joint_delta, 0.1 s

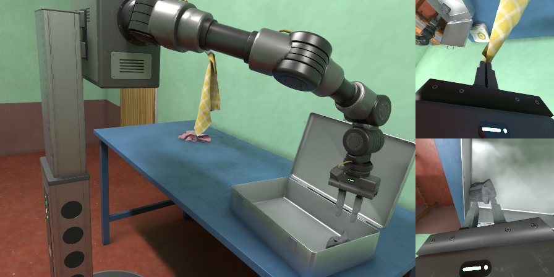R joints 73 61 -102 58 -63 7 75, 478 -630 131, 0 0 -100, -24 97 0, 28. L joints 102 44 -76 138 -62 -12 151, 474 99 506, 46 -61 -65, 64 73 -24, 2. Torso joints 879. Base. Camera -268 -1038 541, 54 79 -29, 84 -54 8

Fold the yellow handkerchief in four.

R513516507558482480503505 L500500500500500500500503 B500500500
